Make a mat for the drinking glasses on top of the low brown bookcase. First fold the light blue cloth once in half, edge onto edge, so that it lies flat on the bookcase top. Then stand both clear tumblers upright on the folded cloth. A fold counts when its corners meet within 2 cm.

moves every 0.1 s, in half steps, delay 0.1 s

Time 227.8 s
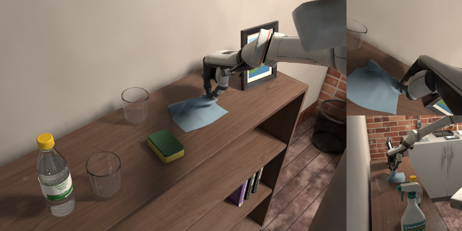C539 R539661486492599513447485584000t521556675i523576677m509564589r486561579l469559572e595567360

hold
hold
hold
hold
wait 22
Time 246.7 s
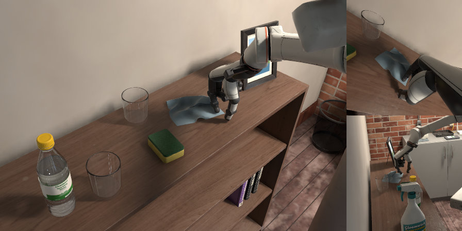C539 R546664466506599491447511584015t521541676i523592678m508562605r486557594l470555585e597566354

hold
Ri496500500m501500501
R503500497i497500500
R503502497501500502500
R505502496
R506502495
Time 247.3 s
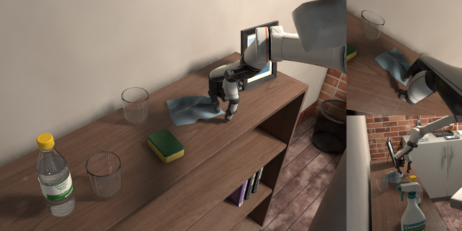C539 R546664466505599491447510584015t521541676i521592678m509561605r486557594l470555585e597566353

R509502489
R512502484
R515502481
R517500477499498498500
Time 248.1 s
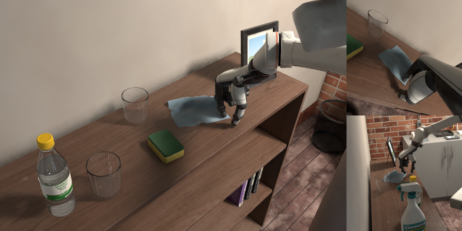C539 R551664459505600492446510584015t521541676i521592678m509561606r486557594l470555585e600566345

R512500484i499500500
R509500489
hold
R503502497i499499500
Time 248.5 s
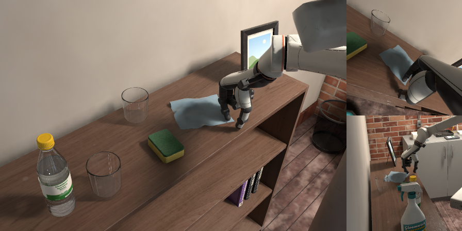C539 R554664456505600492446510584015t521541676i521592678m509561606r486557594l470555585e601566342

hold
hold
R502488499
R502476499
R502464499i500499500
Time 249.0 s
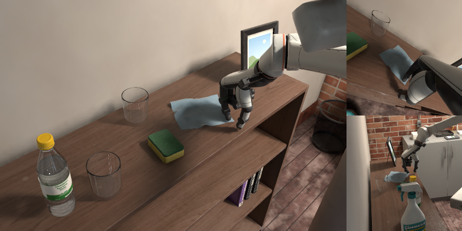C539 R554663456506599491446510584015t521541676i521592678m509561606r486557594l470555585e601566342

R502458499
R500460500i500500499
R500470500499502498500i500500499
R503484500
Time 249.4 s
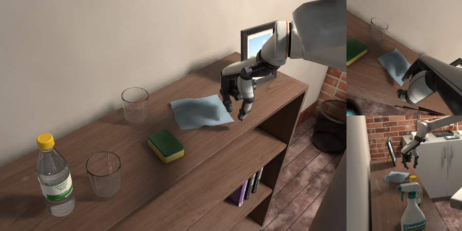C539 R554654456506599491447510584015t521541676i522591677m509562606r486557594l470555585e602567339

R502494499
Ri500501501m499500500
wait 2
Ri501500500
hold
R501500502m499500500
hold
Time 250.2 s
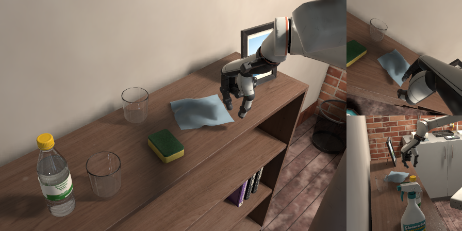C539 R554653456506599491447511584015t521540676i523592678m508562606r486557594l470555585e602567340

R502500499
Rm499500500
Ri501500500
R493498498m499500500
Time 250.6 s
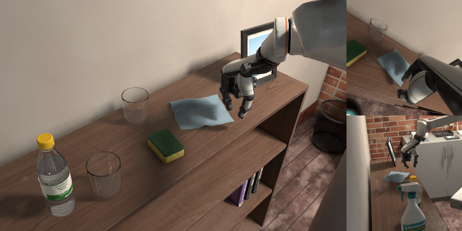C539 R554654456506599491447511584015t521540676i524592678m507562606r486557594l470555585e602567340

R479498494500502500500m499500499
R461500489500504500500
R440500483501506502500m499500500
R426498480501506502500m499500500
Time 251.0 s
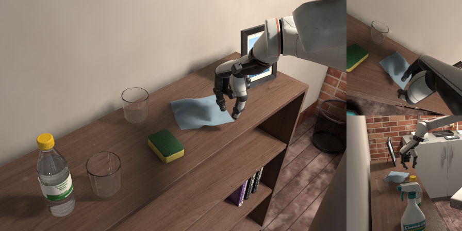C539 R547654454506599491449511585015t521540676i525591678m506562605r486557594l470555585e602566340

R421498479501506502500i500501500m498500500
R423500479500508503500
R429504480500508503500i501501500
R441514485m498500500
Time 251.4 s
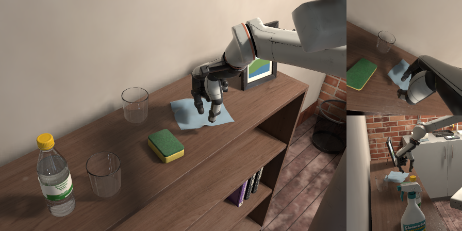C539 R528654450505599491455510589015t521540676i526591678m505562606r486557594l470555585e601566345

R460528490i501501500
R475534493
R486532493i500501500m498500500
R493524495i500501500
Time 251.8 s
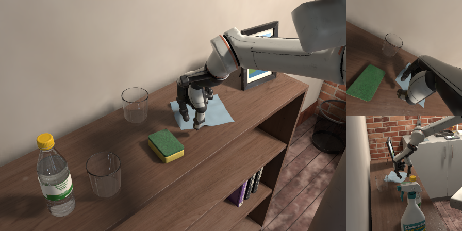C539 R521661448505599491455510589015t521540676i528591678m503562606r486557594l470556585e599566349

Ri501501500m498500500
R502500499500502500500m498500500
Ri501502500m497500500
hold
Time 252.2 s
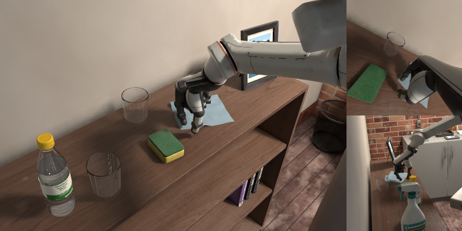C539 R520662448505599491456510589015t521540676i530591678m502562606r486557594l470556585e598566349

hold
R503500500
R504502502
R504506502
R503506500
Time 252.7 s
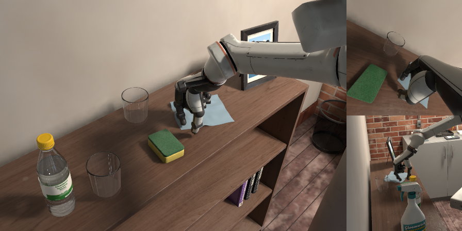C539 R520663448505599491456510589015t521540676i531592678m501562606r486558594l470556585e598566349

R502506499
R502506499
R502508499r499500500
R502508499i497500500m501500500
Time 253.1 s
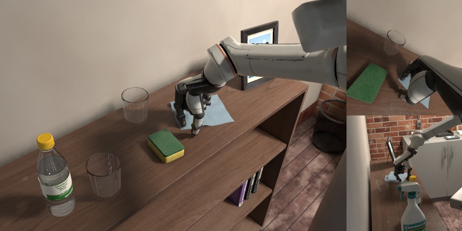C539 R520664449505599491456510589015t521540676i531592678m501562606r486558594l470556585e598566350

R503498497i494501500m502500500r500499500
Ri493501501m503500500r501500500
Ri492500500m503501500
Ri496498500
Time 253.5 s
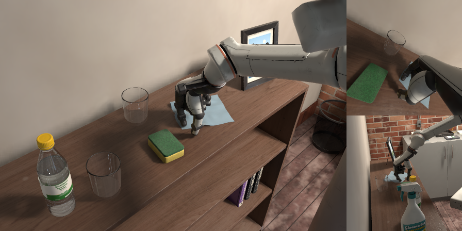C539 R520664448505599491456510589015t521540676i527594678m503561605r485557594l470556585e598566350

R503500500i496498500m502501501
Ri498497500
Ri497497500
Ri497497499
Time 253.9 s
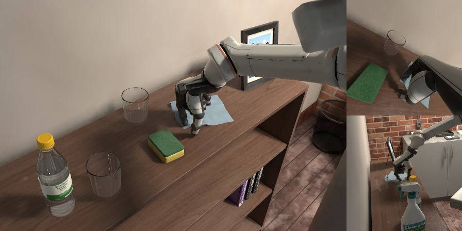C539 R520664448505599491456510589015t521541676i522593679m507561604r486557594l470556585e598566350

R503500500498500501500m500501502
R504502499i497497499m501501502
R503502497
R502500493i497498500
R502502490m501501501
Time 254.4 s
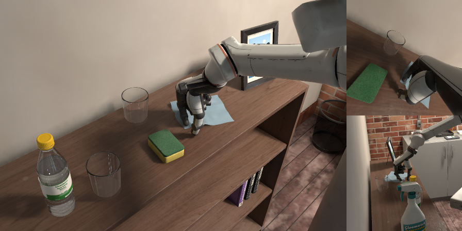C539 R520664448504599491456510589015t521541676i521592678m508561605r486557594l470556585e598566349

R504502486m501501500
R504502483i497498499
R504502483
R502500487
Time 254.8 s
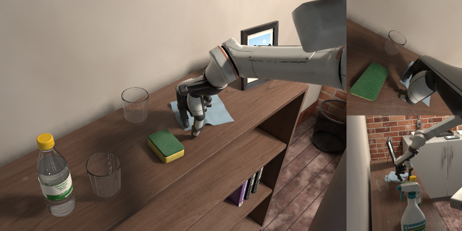C539 R520664446504600491456510589015t521540676i521591678m509562605r486557594l470556585e599566347

R502500490i497499499
hold
R502502496
hold
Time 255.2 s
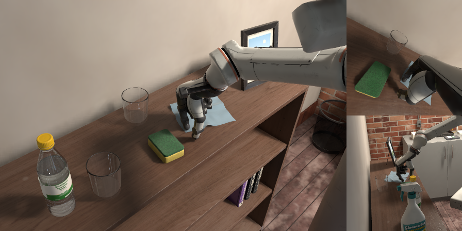C539 R521664444504599491456510589015t521540676i521591677m509562605r486557594l470556585e600566347

Ri497500499
hold
Ri497501500
R502498499
R502488499
R503474500
R509462513501502502500i499500500
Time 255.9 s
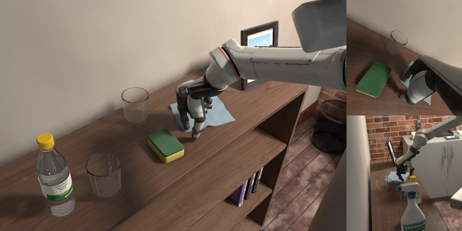C539 R521662444504599490456510589015t521540676i521592678m509562605r486557594l470556585e600566346

R519460528503504500500
R531468547506508500500i500501500
R539478559507512502500i500501500
R544486565508512503500i500501500
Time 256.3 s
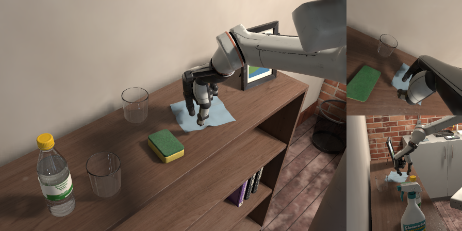C539 R525656452503600493460507591015t521540676i521592678m509562605r486557594l470556585e600566346

R545486567508512503500i500499500
R539486556508510503500i500499500
R528490542508508501500i499500500
R518494524i500501500
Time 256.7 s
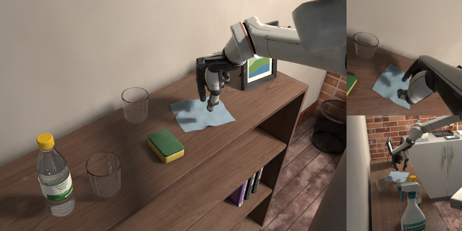C539 R534653466500600498468501595015t521540676i522591678m509562605r486557594l470556585e598566349

hold
R503498500
hold
Rt500499500
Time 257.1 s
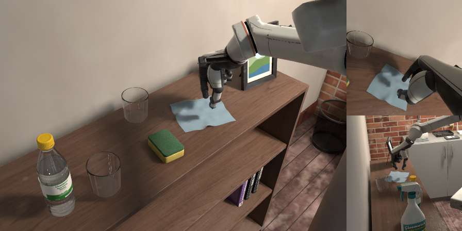C539 R535653467500600499468501595015t521540676i522592678m509562605r486557594l470556585e598566349

R498502507
R493510519501496502500
R488520532501494502500
R488530537500494500500
R491536529500496500500
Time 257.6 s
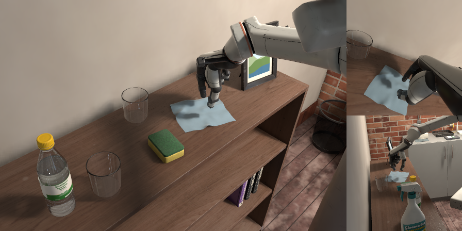C539 R533655471500600500466500594016t521540676i522592678m509562605r486557594l470556585e596566353

R496534514501498502500
R501524502
hold
hold
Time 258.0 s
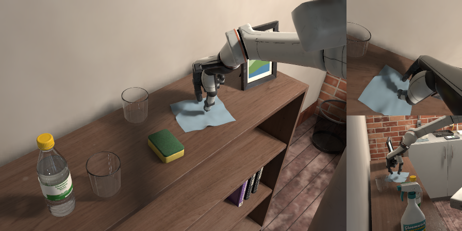C539 R532663476500600500464500593016t521540676i522592678m509562605r486557594l470556585e593567359

hold
hold
hold
R502502499500498500500
R500504497
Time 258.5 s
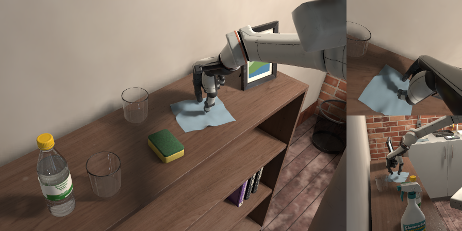C539 R532662476500600500464500593016t521540676i522592678m509562605r486557594l470556585e593567359

R502506499
R502504499
R502506499
R502506499
